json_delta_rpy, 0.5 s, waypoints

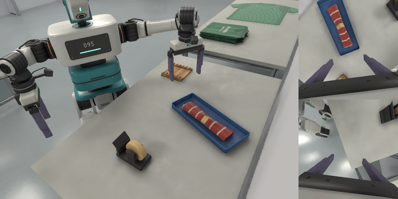R 437 -244 128, 9 1 -100, 99 11 9, 116. L 420 373 165, 1 0 -100, -3 -100 0, 125. Base. Camera 1096 -23 659, -74 23 -63, 36 93 -8

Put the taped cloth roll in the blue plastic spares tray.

{"right": {"position": {"x": -0.3, "y": 0.1, "z": 0.1}, "rotation": {"roll": -0.1, "pitch": -0.3, "yaw": 0.0}, "grip": 1.00}, "left": {"position": {"x": -42.6, "y": -6.8, "z": 13.1}, "rotation": {"roll": -0.4, "pitch": 0.6, "yaw": -3.3}, "grip": 1.00}, "base": {"forward": 0.1, "left": 0.0, "turn_left": 0.0}}
